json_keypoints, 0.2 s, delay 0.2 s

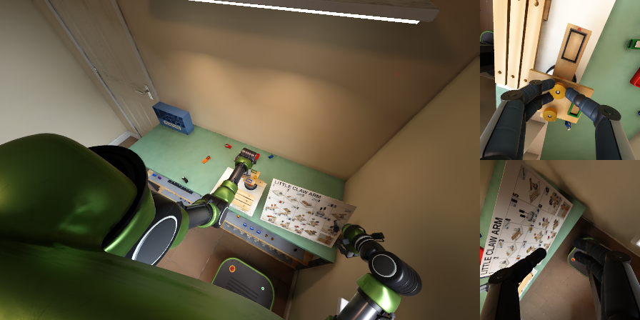R 400 -241 1151, 26 -1 -97, -75 -63 -19, 41, tips 0 -30 145, 12 28 147, -12 29 147. L 630 252 943, -10 -3 -99, 97 21 -10, 14, tips 0 15 144, 12 -16 146, -12 -16 147. Base. Camera 99 35 1824, 54 28 -79, 46 -89 0
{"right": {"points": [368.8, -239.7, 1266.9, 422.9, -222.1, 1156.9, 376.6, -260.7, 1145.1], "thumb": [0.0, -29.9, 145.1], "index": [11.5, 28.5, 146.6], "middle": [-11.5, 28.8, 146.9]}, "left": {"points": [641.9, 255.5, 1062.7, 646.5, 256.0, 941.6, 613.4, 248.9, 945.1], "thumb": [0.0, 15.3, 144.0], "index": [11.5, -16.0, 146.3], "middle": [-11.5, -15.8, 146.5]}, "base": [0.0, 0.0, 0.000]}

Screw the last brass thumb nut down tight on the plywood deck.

{"right": {"points": [369.2, -239.5, 1266.8, 423.4, -221.9, 1156.8, 376.9, -260.7, 1145.0], "thumb": [0.0, -29.2, 145.1], "index": [11.5, 28.6, 146.5], "middle": [-11.5, 29.5, 146.8]}, "left": {"points": [642.4, 255.9, 1062.8, 651.1, 257.3, 941.2, 609.7, 248.3, 945.6], "thumb": [0.0, 20.8, 144.2], "index": [11.5, -20.7, 146.8], "middle": [-11.5, -20.3, 146.8]}, "base": [0.1, 0.0, 0.000]}
